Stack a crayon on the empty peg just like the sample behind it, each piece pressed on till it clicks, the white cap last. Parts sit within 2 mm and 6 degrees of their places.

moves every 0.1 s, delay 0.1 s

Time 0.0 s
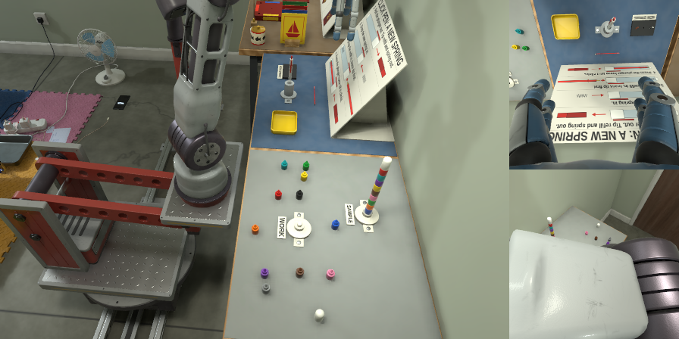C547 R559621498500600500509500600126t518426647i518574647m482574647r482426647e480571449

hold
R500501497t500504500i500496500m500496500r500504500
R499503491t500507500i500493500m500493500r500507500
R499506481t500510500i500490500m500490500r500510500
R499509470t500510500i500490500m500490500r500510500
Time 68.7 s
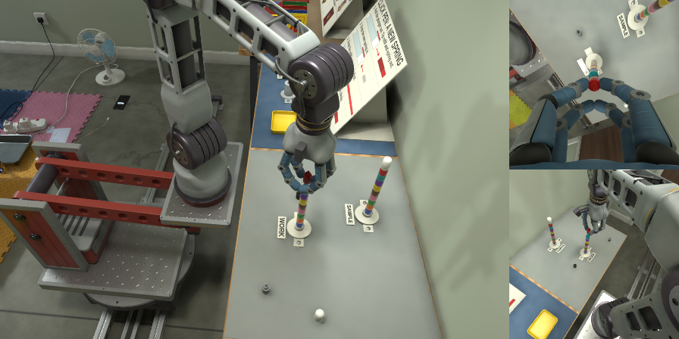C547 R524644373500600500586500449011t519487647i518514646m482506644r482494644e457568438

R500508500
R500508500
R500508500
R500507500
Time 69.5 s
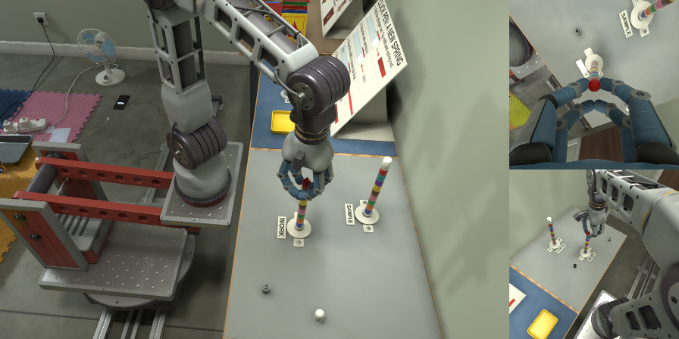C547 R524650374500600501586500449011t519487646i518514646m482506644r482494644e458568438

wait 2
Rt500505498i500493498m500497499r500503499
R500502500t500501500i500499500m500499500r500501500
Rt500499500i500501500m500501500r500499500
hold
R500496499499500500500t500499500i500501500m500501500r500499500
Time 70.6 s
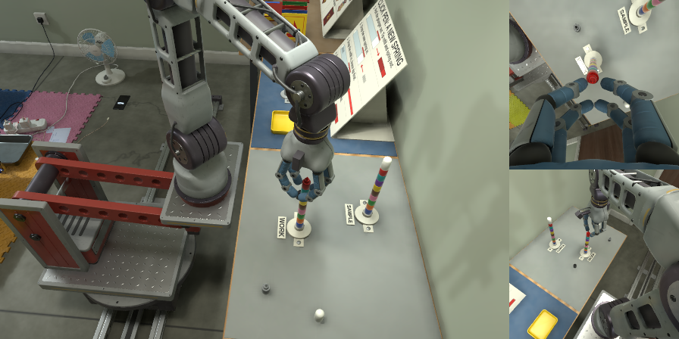C547 R523648370500600500586500449020t519482647i518519647m482510644r482490644e458568438

R492518460t500496500i500503500m500510502r500490502
R494522456m500506501r500494501
R497524454m500503501r500497501
R501525453
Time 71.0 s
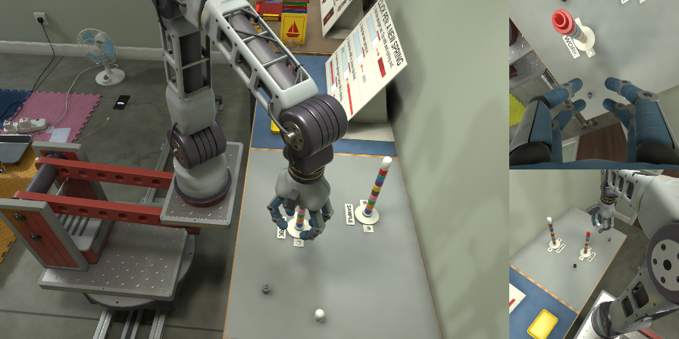C547 R521655353500600500586500449031t519476647i518524646m482522646r482478646e465569428

R506525453
R511525455m500501500
R516525458
R517524462
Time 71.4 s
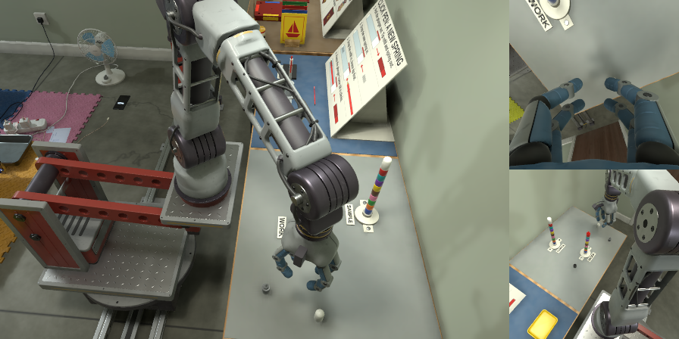C547 R524666333500600501586500449031t519476647i518523646m482523647r482477647e475573411

R515522467
R510521476
R506520485
R502515492
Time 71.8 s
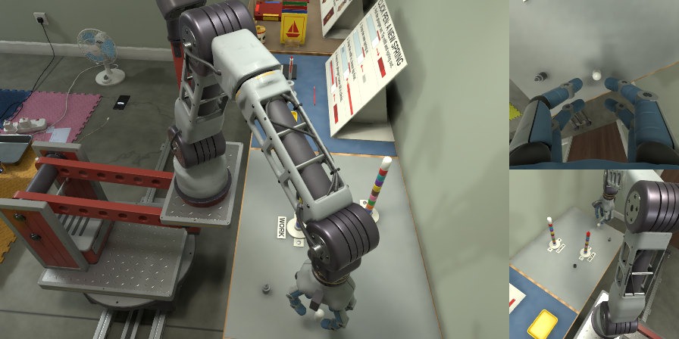C547 R529676320500600500586501449031t519476647i518523646m482524647r482477647e484579396

R500510498
R499505500
hold
hold
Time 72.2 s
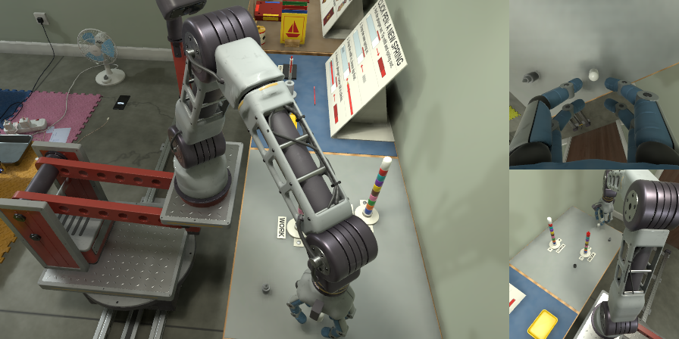C547 R530680319500600500586500449031t519476647i518523646m482524647r482477647e485581394

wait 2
R501503501
R501508501
R501514501
R500517501t500502500i500499500m500498500r500502500
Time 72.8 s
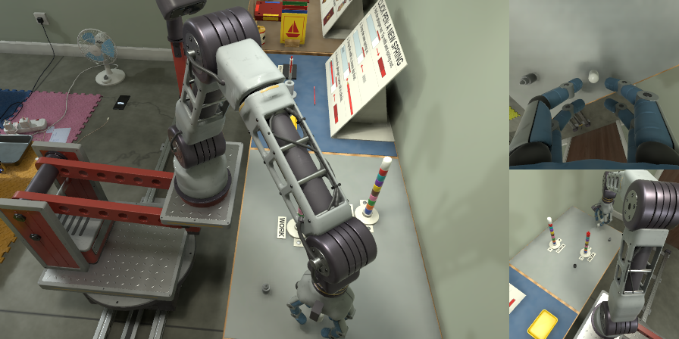C547 R530682319500600500586500449031t519476647i518523646m482524647r482477647e485581393

R500517501t500505500i500495500m500495500r500505500
R500514500t500508500i500492500m500492500r500508500
R500510500t500510500i500490500m500490500r500510500
R500506500t500505500i500496500m500495500r500505500
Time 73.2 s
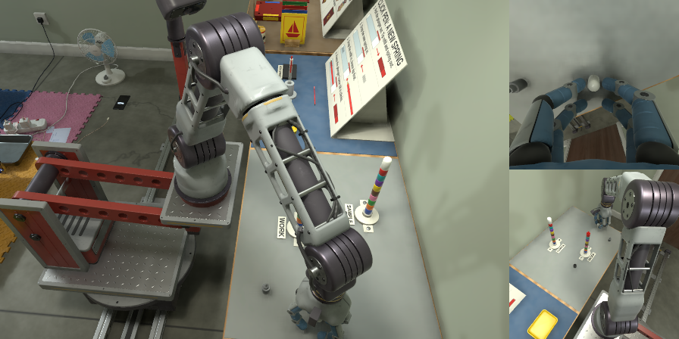C547 R530689319500600500586500449019t519482647i518518646m482518647r482482647e487582391

Rt500505500i500495500m500495500r500505500
Rt500502499i500496499m500497499r500503499
Rt500505498i500491497m500492497r500508497
Rt500509496i500486494m500489495r500511495
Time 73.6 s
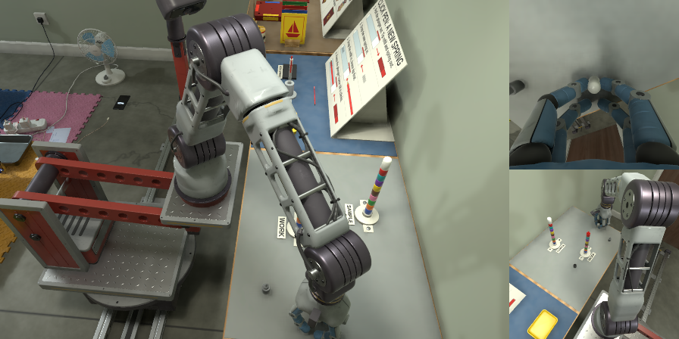C547 R530690319500600500586500449013t519486647i518515647m482512646r482488646e487582391

hold
R500495501t500510496i500486495m500493497r500507497
R500489502
R499479508
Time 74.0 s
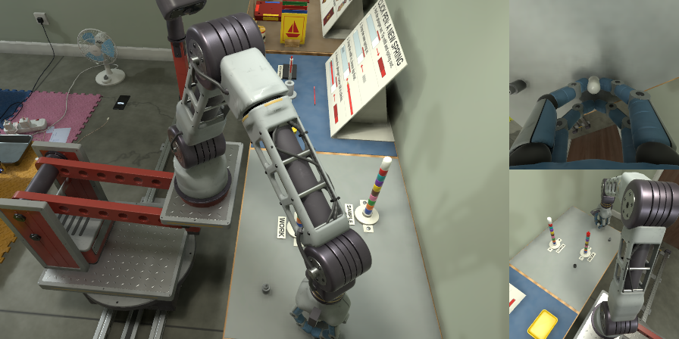C547 R530688320500600500586500449011t519486646i518514646m482506644r482494644e487582391

R498471515
R496465524
R496464531
R496464537
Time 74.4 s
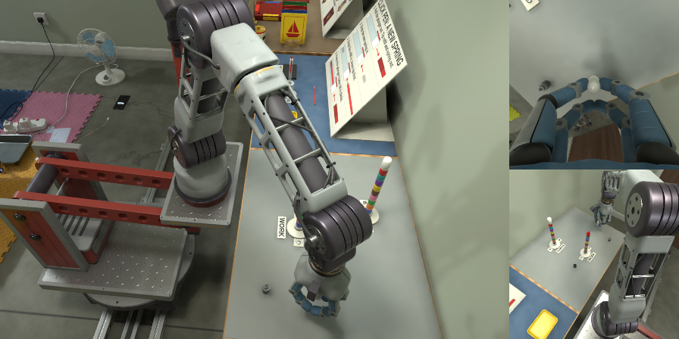C547 R529676328500600499586500449011t519487646i518514647m482506644r482494644e483578400

R496465539
R496466539
R496467538
R497467538
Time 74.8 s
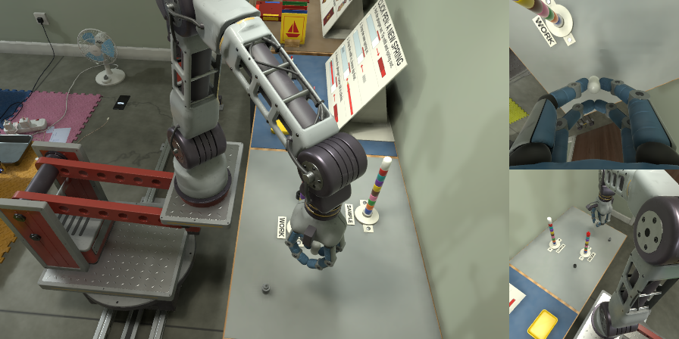C547 R527661344500600499586500449011t519487646i518514647m482506644r482494644e474571416

R498467537
R499468537
R498469536
R498473532
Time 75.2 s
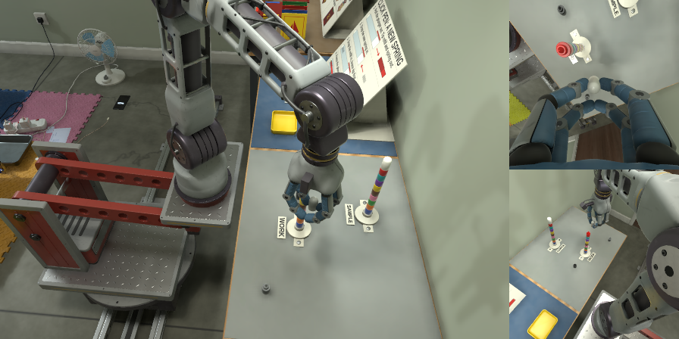C547 R526646361500600499586500449011t519487646i518514647m482506644r482494644e465569430

R498479528
R497486522
R497493516
R498501509
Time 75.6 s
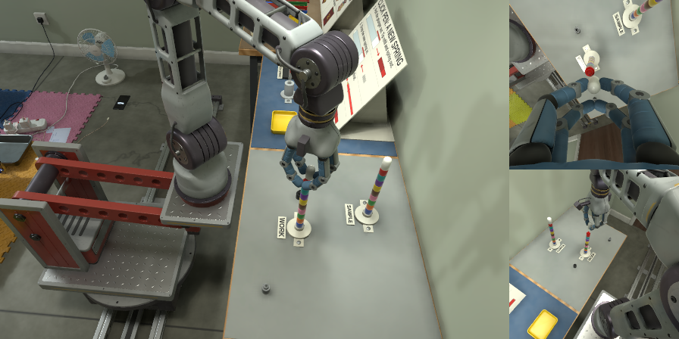C547 R524638372500600499586500449011t519487646i518514647m482506644r482494644e458568438

R499506503
R500505501501500500500
R500502500
hold
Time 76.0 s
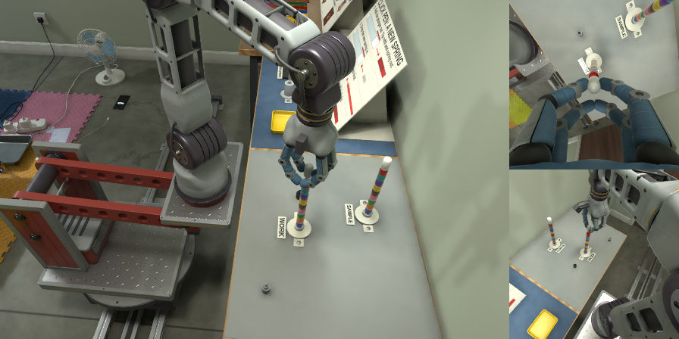C547 R524640374500600500586500449011t519487646i518514647m482506644r482494644e457568439

hold
hold
R500503500
R500507500
R500508500
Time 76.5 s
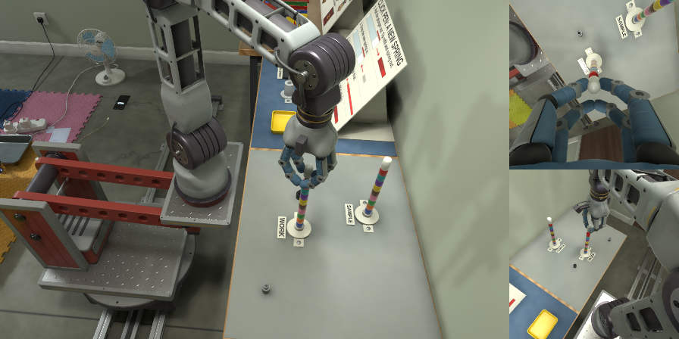C547 R524641374500600500586500449011t519487646i518514647m482506644r482494644e457568439

R500508500
R499508500
R500508500
R500507500
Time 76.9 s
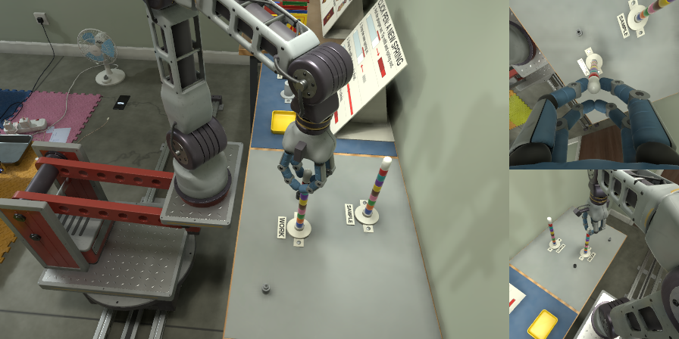C547 R524644373500600500586500449011t519487646i518514647m482506644r482494644e457568439

R500505500
R500504500
R500505500
hold
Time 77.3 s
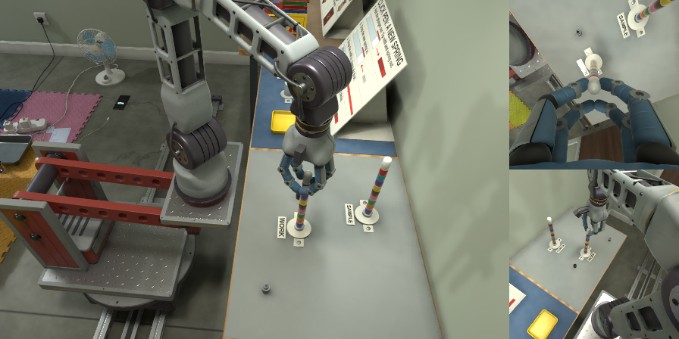C547 R524645373500600500586500449011t519487646i518514646m482506644r482494644e457568438

hold
hold
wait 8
Rt500507498
R500500500t500503499i500495498m500497499r500503499
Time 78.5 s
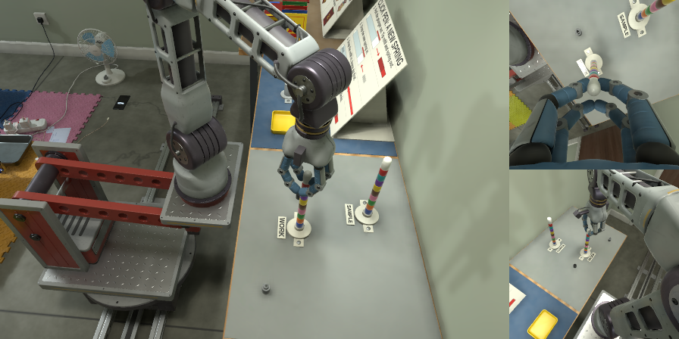C547 R524646373500600500586500449006t519489645i518511646m482506644r482494644e457568438

R500499500t500500499i500500501m500500501r500500501
Rt500499500i500501500m500501500r500499500
R500499501
R501495501t500499500i500501499m500501499r500499499
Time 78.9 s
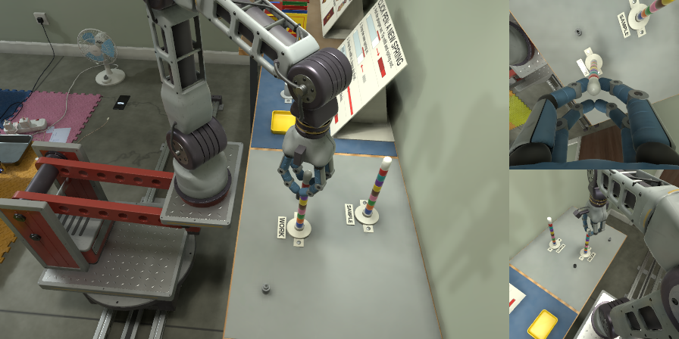C547 R524646373500600500586500449009t519488646i518512646m482508644r482493644e457568438

R501489500t500499500i500502500m500502500r500498500
R500478500t500495500i500505500m500506501r500494501
R499467502t500490500i500510500m500512502r500488502
R498464510t500486500i500513500m500515502r500484502
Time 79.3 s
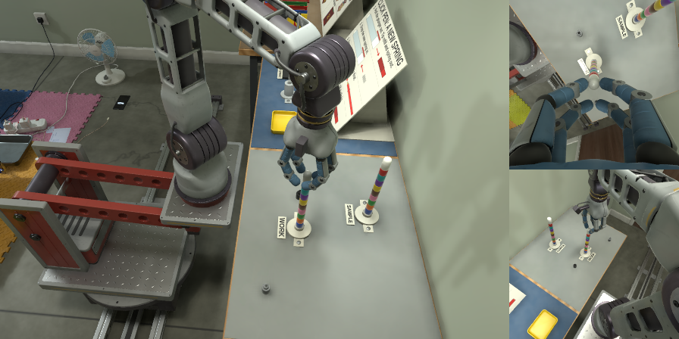C547 R524639374500600500586500449017t519484646i518517646m482511644r482489645e457568439

R496468520t500487500i500513500m500516501r500483501
R494478529t500489500i500511500m500515501r500485501
R493487534t500490500i500510500m500514500r500486500
R494493531i500508500m500510500r500490500
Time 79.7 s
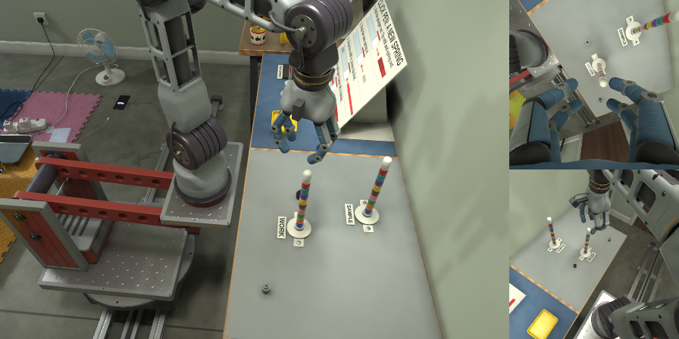C547 R522627383500600500586500449048t519468646i518531646m482530646r482470646e451569443

R495496524
R497498516m500503500
R498499509
R499500504
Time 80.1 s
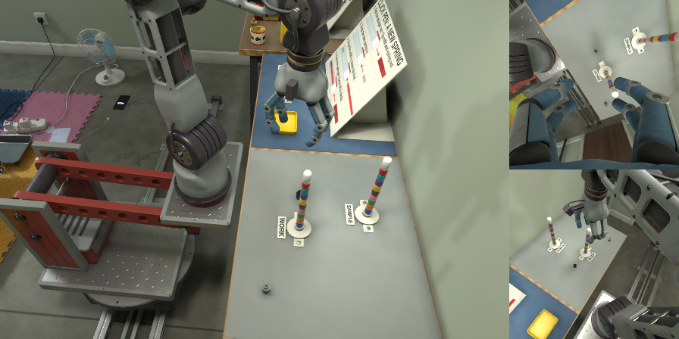C547 R520625393500600500586500449059t519462646i518537646m482537646r482463646e444570447

hold
hold
hold
hold
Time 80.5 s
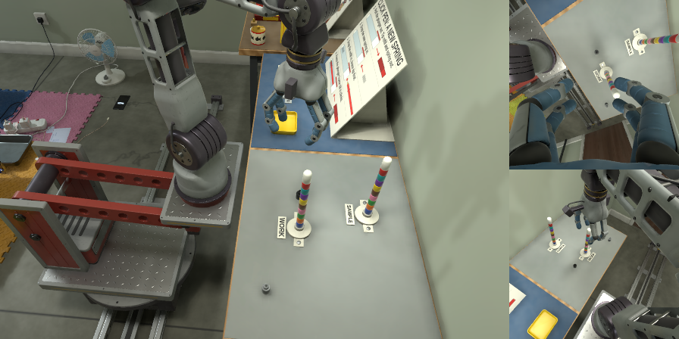C547 R520625393500600500586500449059t519462646i518537646m482538646r482463646e443570448

hold
hold
hold
hold
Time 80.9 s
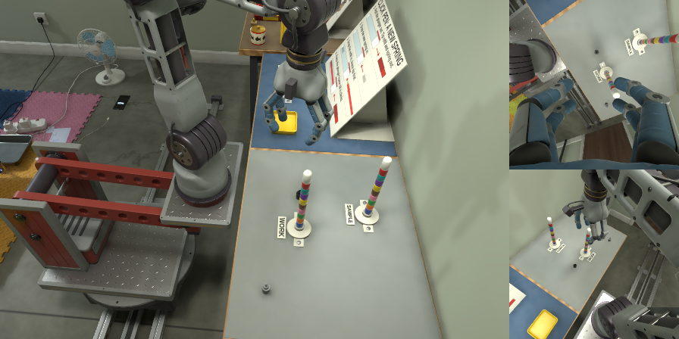C547 R520625393500600500586500449059t519462646i518537646m482538646r482463646e443570448

done
